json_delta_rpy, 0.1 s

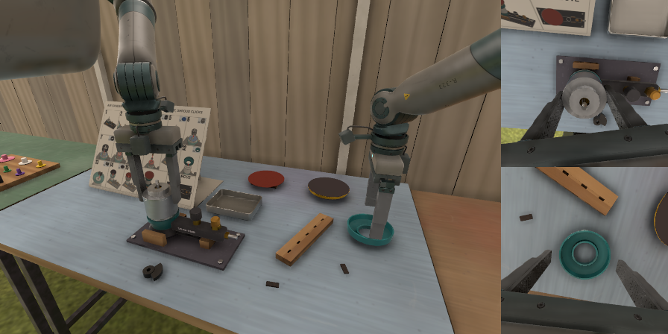R 482 -439 59, 0 -1 -100, 100 9 0, 121. L 306 33 112, 0 0 -100, 24 -97 0, 72. Base. Camera -105 -379 431, 83 36 -42, 39 -92 -2

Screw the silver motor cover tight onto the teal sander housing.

{"left": {"position": {"x": 0.0, "y": 0.0, "z": 0.9}, "rotation": {"roll": 0.0, "pitch": 0.0, "yaw": -5.5}, "grip": 0.52}}
